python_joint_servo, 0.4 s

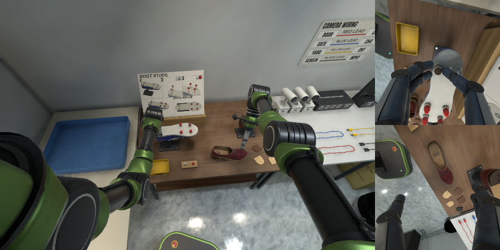R joints -9 61 14 6 -115 10, 673 -115 1065, 0 0 -100, 100 0 0, 126, tips 0 -75 146, 12 74 147, -12 74 147. L joints 12 18 74 -12 -55 -161, 627 353 965, -2 -1 -100, 89 46 -3, 17, tips 0 17 146, 12 -16 147, -12 -17 147. Torso joints 820. Base. Camera 108 22 1817, 58 17 -80, 28 -96 0
right.servo_j([-0.158, 1.067, 0.247, 0.111, -2.003, 0.168])
right.gripper.move(0.126)
right.move_thumb(0.000, -0.075, 0.146)
right.move_index(0.012, 0.074, 0.147)
right.move_middle(-0.012, 0.074, 0.147)
left.servo_j([0.206, 0.316, 1.293, -0.208, -0.961, -2.805])
left.gripper.move(0.017)
left.move_thumb(0.000, 0.017, 0.146)
left.move_index(0.012, -0.016, 0.147)
left.move_middle(-0.012, -0.017, 0.147)
torso.move(0.820)
base.move(0.000, 0.000, 0.000)

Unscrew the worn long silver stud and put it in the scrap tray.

right.servo_j([-0.157, 1.070, 0.240, 0.111, -1.999, 0.167])
left.servo_j([0.203, 0.315, 1.292, -0.204, -0.959, -2.811])
left.gripper.move(0.008)
left.move_thumb(0.000, 0.016, 0.145)
left.move_index(0.012, -0.009, 0.147)
left.move_middle(-0.012, -0.009, 0.147)
